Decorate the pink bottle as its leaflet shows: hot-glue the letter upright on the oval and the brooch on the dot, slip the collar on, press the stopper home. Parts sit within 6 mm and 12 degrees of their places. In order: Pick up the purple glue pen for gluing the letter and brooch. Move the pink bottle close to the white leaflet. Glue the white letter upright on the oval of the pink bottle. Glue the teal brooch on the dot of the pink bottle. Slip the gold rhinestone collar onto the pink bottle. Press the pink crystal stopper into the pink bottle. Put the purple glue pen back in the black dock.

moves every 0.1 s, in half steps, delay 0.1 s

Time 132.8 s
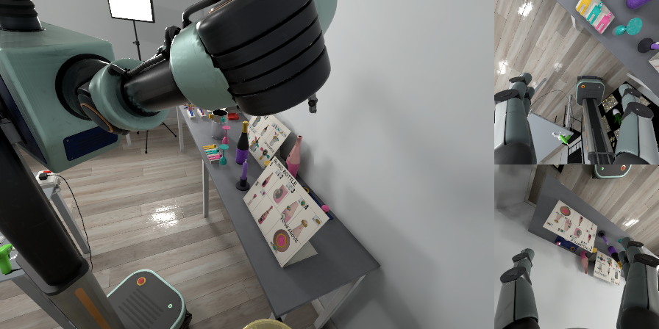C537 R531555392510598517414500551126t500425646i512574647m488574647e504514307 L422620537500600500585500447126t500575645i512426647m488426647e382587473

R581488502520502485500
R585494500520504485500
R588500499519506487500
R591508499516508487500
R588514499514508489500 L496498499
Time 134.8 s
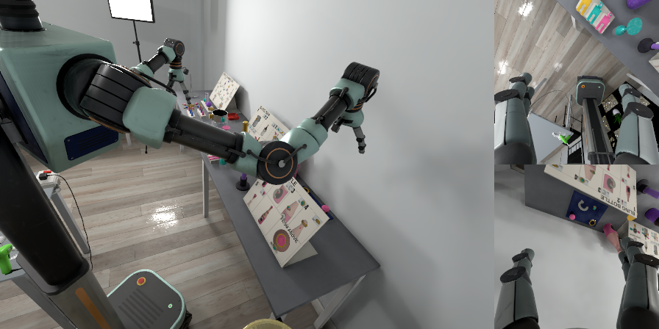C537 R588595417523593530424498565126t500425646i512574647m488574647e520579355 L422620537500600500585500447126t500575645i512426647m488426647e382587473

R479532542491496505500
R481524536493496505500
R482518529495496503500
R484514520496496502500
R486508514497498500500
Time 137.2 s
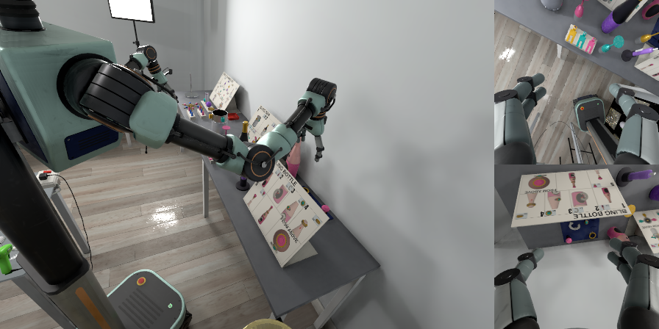C537 R568616433514597518469487594096t500442645i512554646m488554646e510593370 L406628550541591512566480428095t500558646i512446647m488446647e351601474

R426546522506586521500t500508500i500488500m500488500 L417522536553516460500t500493500i500511500m500511500
R426546525508588522500t500508500i500488500m500488500 L430518529548508469500t500492500i500511500m500511500
R430542529508588522500t500509500i500489500m500489500 L449506518539502477500t500491500i500505500m500505500
R435540530506588521500t500509500i500495500m500495500 L464496509528498484500t500491500i500505500m500505500
R435538530506590521500t500509500i500496500m500496500 L479492504515498491500t500491500
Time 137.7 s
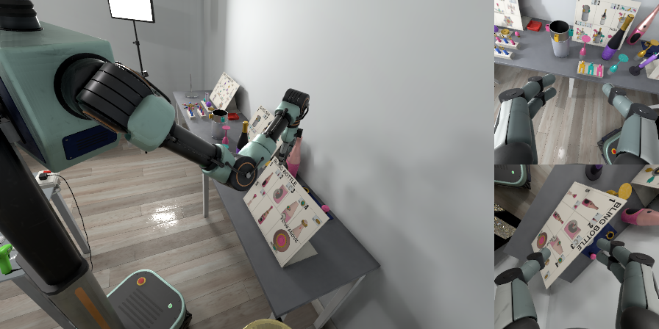C537 R549629439507599515546483587067t500453645i512536647m488536647e500603372 L387632559568563538551496414069t500548646i512461647m488461647e318606463

R435536532508592519500t500510500 Lt500501500i500501500m500501500
R439534533510594516500t500503500i500496500m500496500 Lt500495499i500506499m500506499
R442534533511596514500t500511498i500489498m500489498 Lt500497500i500501500m500501500
R443532529510594513500t500502500i500499500m500499500 Lt500495499i500504499m500504499
R446530526510592513500t500510498i500495499m500495499 Lt500498500i500498500m500498500
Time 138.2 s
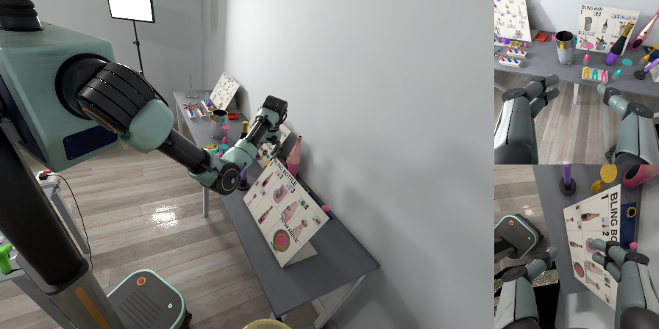C537 R533638448505598518597491524048t500464645i512530646m488530646e489612376 L385631560570557542552500415056t500539646i512466646m488466646e314605461

R444532521509596515500t500499501i500505501m500505501
R442534517503596515500
R435536507493594518500t500497501
R426538499485592519500
R425534491481582518500
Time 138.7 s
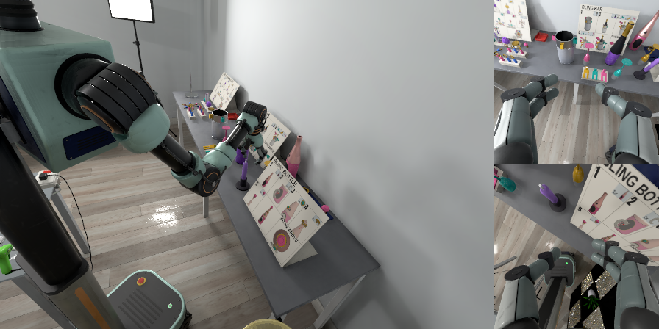C537 R518647453507598516583503444047t500467645i512531647m488531647e474618380 L385631560570557542552500415056t500538646i512465646m488465646e314605461

R429526489480568515500
R446516490484552510500
R467508494491538505500
R484502495497522503500
hold
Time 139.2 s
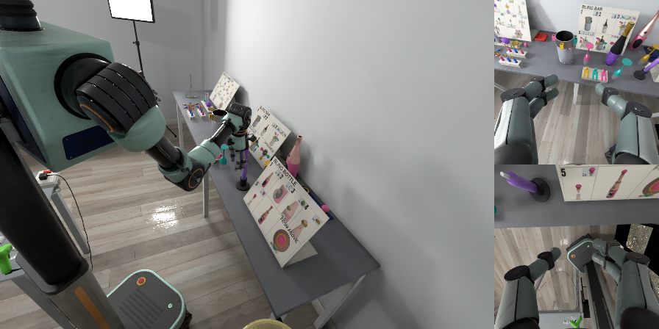C537 R502654451501600500539499408047t500467645i512532647m488532647e462619386 L385631560570557542552499415056t500538646i512464646m488464646e314605461

hold
hold
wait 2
R503500497 L501496496
R505500497 L501494493
hold
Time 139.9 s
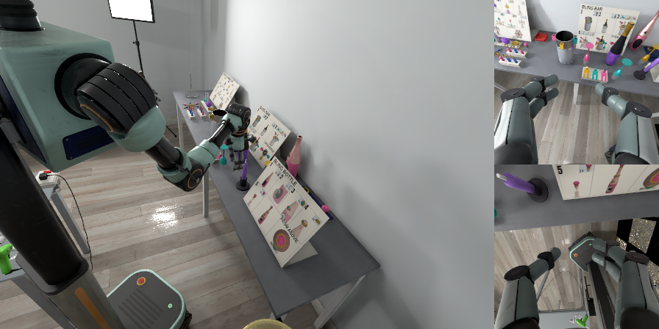C537 R502654451500600500536500407047t500467645i512532647m488532647e462619386 L385631560570557542552499415056t500537646i512464646m488464646e314605461

hold
hold
hold
B507499502
B519498504
B534496507
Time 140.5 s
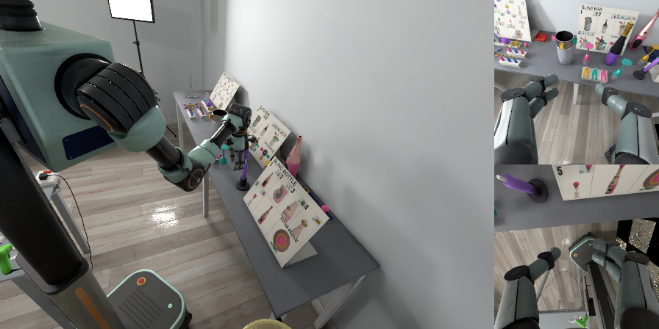C537 R502654451500600500536500407047t500467645i512532647m488532647e463619387 L385631560570557543552500415056t500538646i512464646m488464646e314605462

B544495509
B550495511
B549495511
B544496510
B532497507
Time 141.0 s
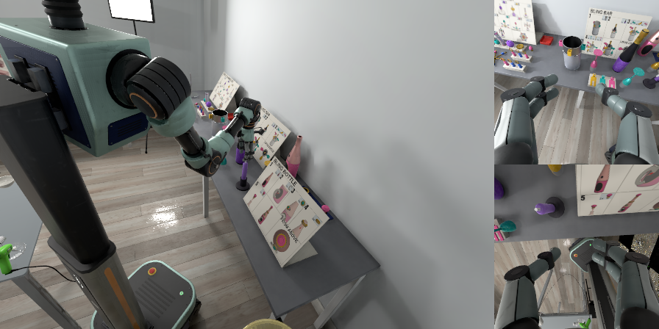C537 R514655474499600499539500408047t500467645i512532647m488532647e476619406 L393631578568558545555499416056t500537646i512464646m488464646e324605477

B518498504
B509503500
B513512496
B525522491
B535528489
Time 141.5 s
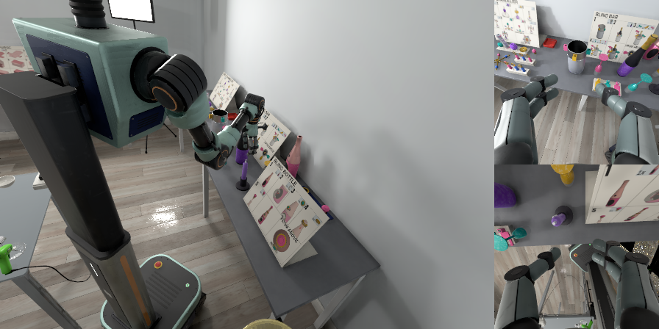C537 R517654482500600500540500408047t500467645i512532647m488532647e479619416 L395630585568557546556500417056t500537646i512464646m488464646e326605485

B536528489
B529523491
B515512495
hold
hold
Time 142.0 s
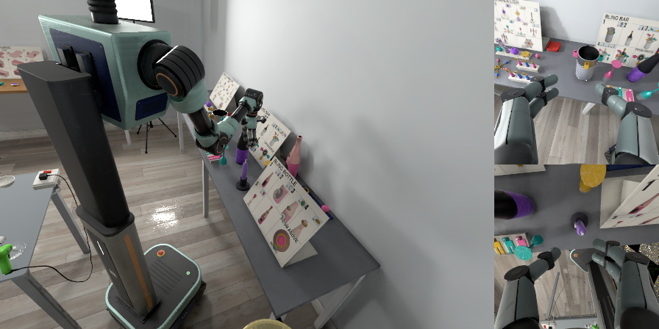C537 R517655502500600498537498407047t500467645i512532647m488532647e477619433 L398634610570558542553498415056t500537646i512464646m488464646e327605507

hold
hold
hold
hold
hold
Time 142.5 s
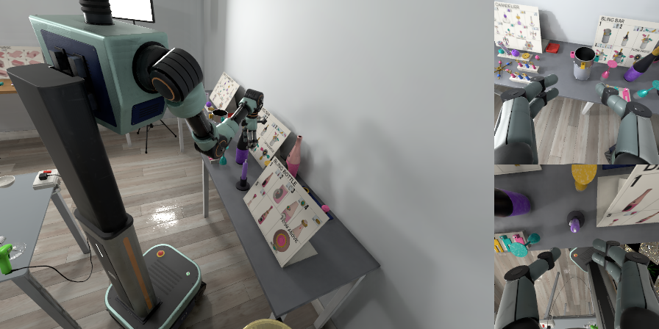C537 R517654497500600500537500407047t500467645i512532647m488532647e478619432 L398630604569557543553500415056t500537646i512464646m488464646e328605506

hold
hold
hold
R509516505510510491500
R516536516517518483500
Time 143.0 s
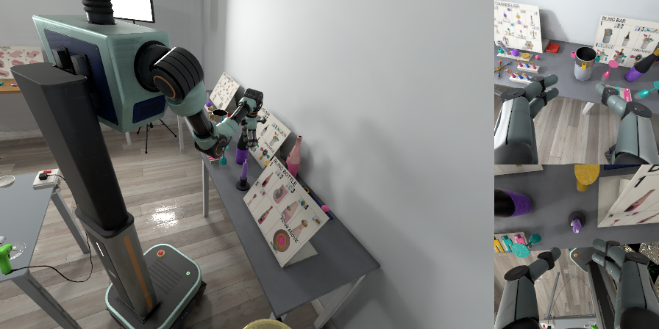C537 R516654497500600500537500407047t500467645i512532647m488532647e477619432 L398630605570557543553500415056t500537646i512464646m488464646e327605506

R503558505505508494500
R491568490491494511500
R492564485490492512500
R498554490495496506500
R501532493
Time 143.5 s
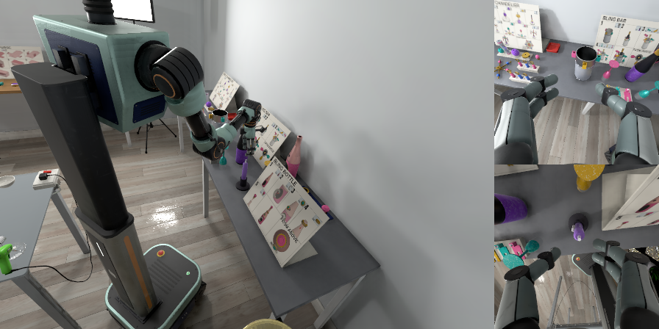C537 R517668498501600501534500406047t500467645i512532647m488532647e476621430 L398631605570557543553499415056t500537646i512464646m488464646e327605506

hold
hold
R498498499
hold
hold
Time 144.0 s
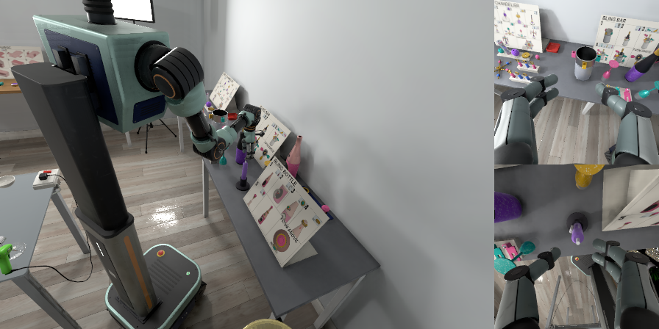C537 R517672498500600500534500406047t500467645i512532647m488532647e476621429 L398631605570557543553500415056t500537646i512464646m488464646e327605506

hold
R501498498
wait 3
R501498498500510500500
R501496498500524500500
R503494500500538500500
R504492501500544500500
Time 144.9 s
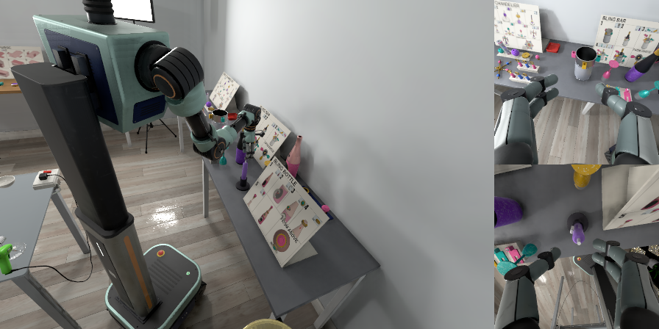C537 R517672498500600500527500404047t500467645i512532647m488532647e476621430 L398631605570557543553500415056t500537646i512464646m488464646e327605506

R506492499500538500500
R504494498500528500500
R501496498500516500500
R501498498
hold
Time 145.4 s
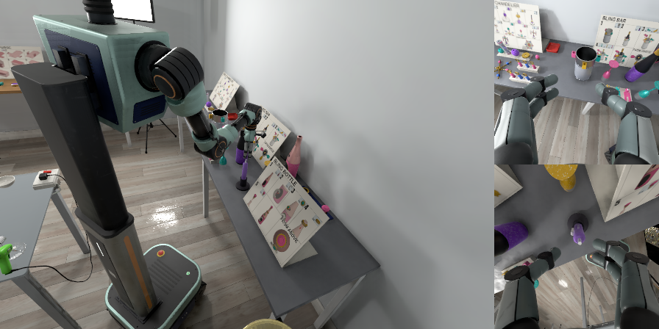C537 R518671499500600500498500400047t500467645i512532647m488532647e477620430 L398631605570557543553500415056t500537646i512464646m488464646e327605506

hold
R500512497503502500500
R500528497
R501548496500502500500
R501560496500502500500
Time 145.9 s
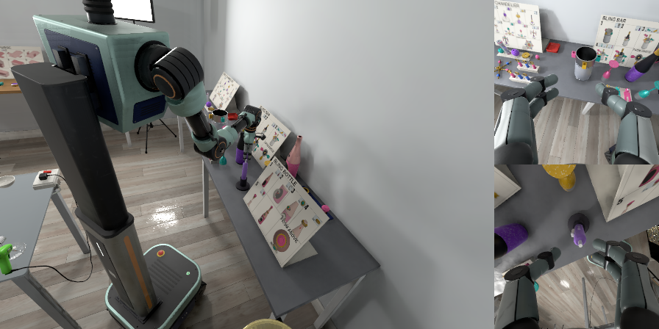C537 R518675499500600501497501400047t500467645i512532647m488532647e477620430 L398631605570557543553500415056t500537646i512464646m488464646e327605506

R500566497
R500570497
R501566498
R500564497
R500548497
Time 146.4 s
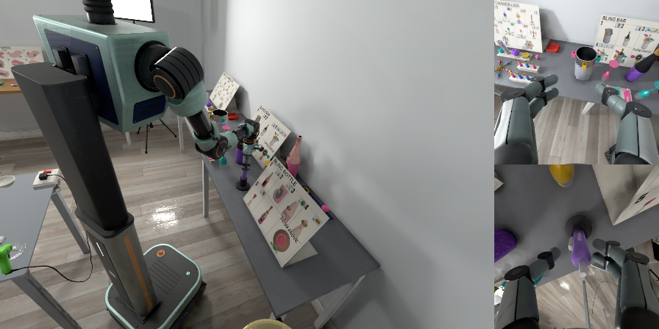C537 R518693499500600500496500400047t500467645i512532647m488532647e478620430 L398631605570557543553500415056t500537646i512464646m488464646e327605506

R500532497
R500514497
hold
hold
hold
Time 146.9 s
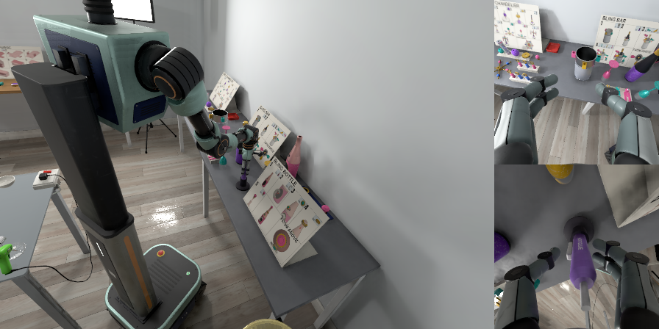C537 R518699499500600500496500400047t500467645i512532647m488532647e479619432 L398631605570557543553500415056t500537646i512464646m488464646e327605506

Rt500505500i500495500m500495500
hold
Rt500505500i500495500m500495500
Rt500505500i500495500m500495500
Rt500505500i500495500m500495500
Rt500505500i500495500m500495500
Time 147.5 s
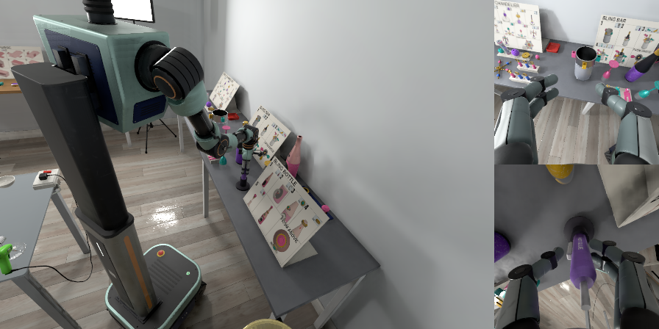C537 R518699499500600500496500400036t500473645i512526647m488526647e479619432 L398631605570557543553500415056t500537646i512464646m488464646e327605506

Rt500505500i500495500m500495500
Rt500501500i500495500m500499500
Rt500501500i500499500m500499500
Rt500505499i500498499m500496499
hold
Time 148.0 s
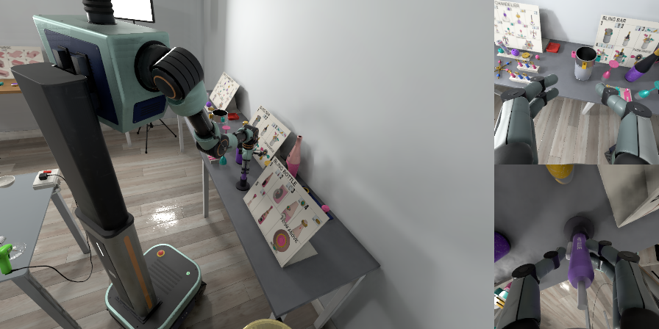C537 R518699499500600500496500400029t500476646i512521647m488523647e479619432 L398631605570557543553500415056t500537646i512464646m488464646e327605506

Ri500497499
hold
R501492498 L508490494500502497500
R501478498 L521476487499504492500
R500460497 L535456477500508484500
R500442497 L545438465498512477500
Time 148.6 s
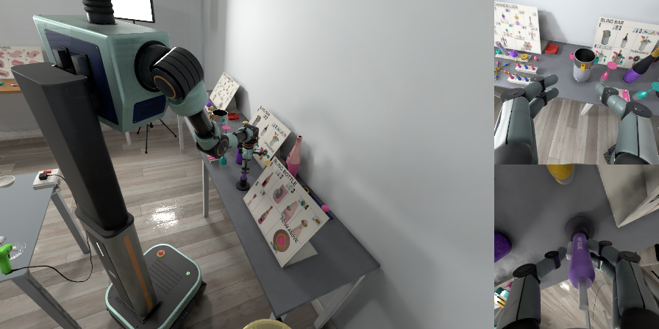C537 R518697499500600500496500400028t500477646i512522647m488523647e479619432 L400629605571556542552498415056t500537646i512464646m488464646e328605506

R500432497 L553424455499514473500
R500426497t500505498i500496499m500495499 L559414448497518469500
R496422499503500505500 L562408445497518466500
R490414502508500512500 L562408445498518465500
R481402507517498520500 L560408443498518465500
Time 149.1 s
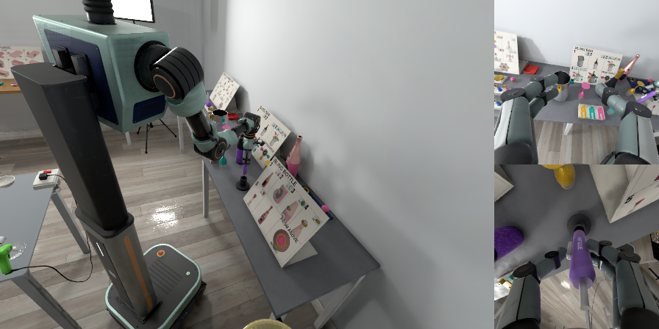C537 R517680499499600502496502400027t500478646i512521647m488523647e477621429 L414610594587537531538485409056t500537646i512464646m488464646e327605506

R466390513527492530500 L560406440498518462500
R454384514533486535500 L554410441495516462500
R450382513539482535500 L546418445495514465500
R447380511540480530500 L535430454497512472500
R445384509538478526500 L522450467498508480500
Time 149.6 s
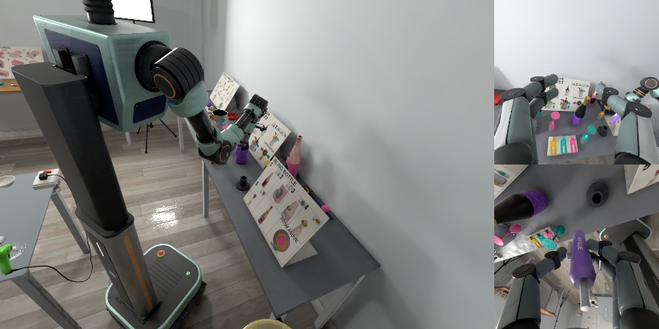C537 R507653503474594524502525403027t500478645i512521647m488523647e483621424 L429587580598508517519474405056t500537646i512464646m488464646e331607506

R445382509539476525500 L511468478499506486500
R445382507539474522500 L505486488
R445380501539472519500
R444380495537472515500 L500498497
R445380491537472512500
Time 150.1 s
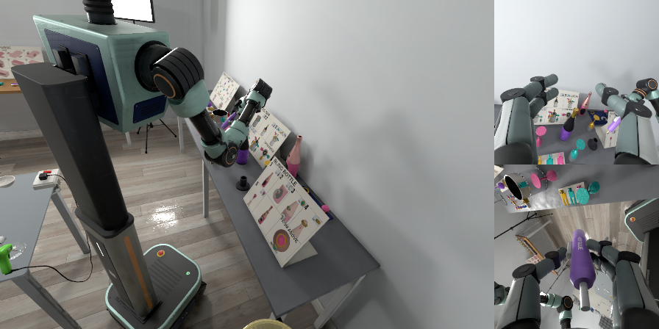C537 R493623505450575544514556419027t500478645i512521647m488523647e489621421 L432579575599498513512471405056t500537646i512464646m488464646e333609505

R444380490537472512500
R443382487535474511500
R445384485535476508500
R446386484536476509500
R446384481539476509500
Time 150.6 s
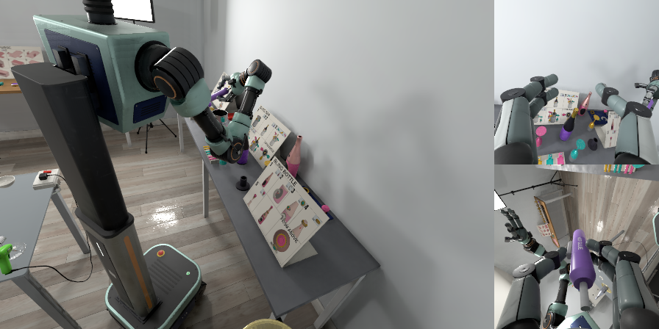C537 R478592503433555550524580444027t500478645i512521647m488523647e493617424 L432579575599498513511471405056t500537646i512464646m488464646e333609505

R448392475535476508500
R450404466530478507500
R458428463523480504500
R467452465517484501500
R480474473509488502500
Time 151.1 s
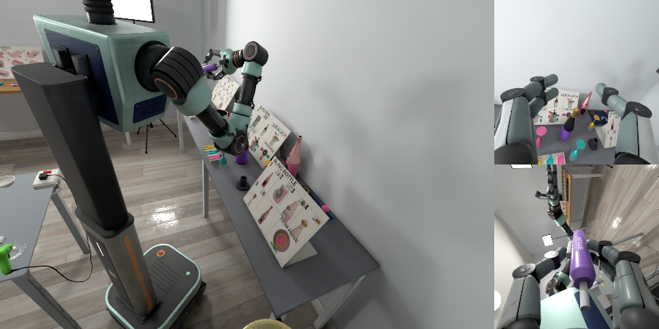C537 R465567496421537548527593474027t500478645i512521647m488523647e496613430 L432579575599498513511471405056t500537646i512464646m488464646e333609505

R492490485
R498496493502498501500
hold
hold
B501500498
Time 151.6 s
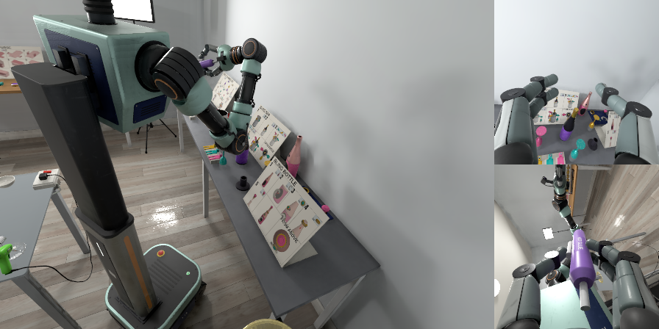C537 R462563493418534546528594480027t500478645i512521647m488523647e496613430 L432579575599498513512471405056t500537646i512464646m488464646e333609505

B502499491
B505498481
B507496470
B509495460
L505498496 B511494450
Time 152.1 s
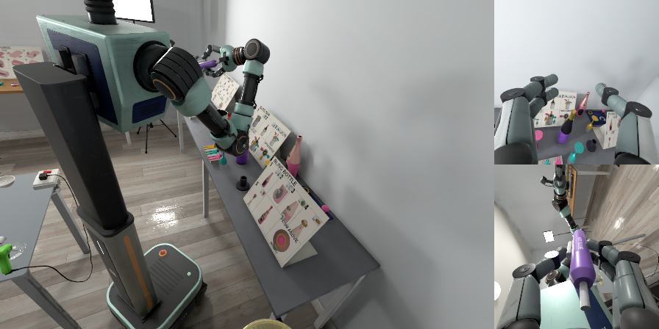C537 R467563491420534550527594478027t500478645i512521647m488523647e498613427 L441579575600498508507471404056t500537646i512464646m488464646e339609510

B513493442
B514492434
B515491429
B516490423
B517489420
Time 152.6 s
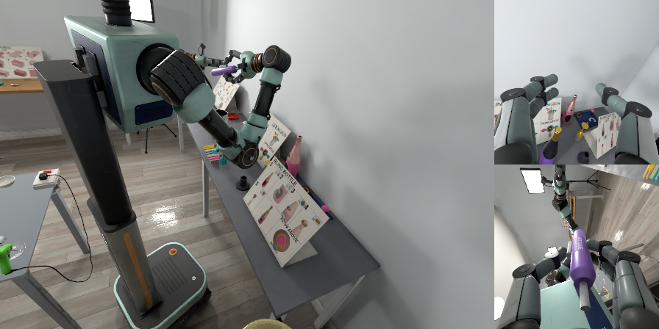C537 R489563479433534565521594473027t500478645i512521647m488523647e506613409 L482580566599498486486471405056t500537646i512464646m488464646e368609524

B517489417
B518489413
B518489414
B518489418
B517490420
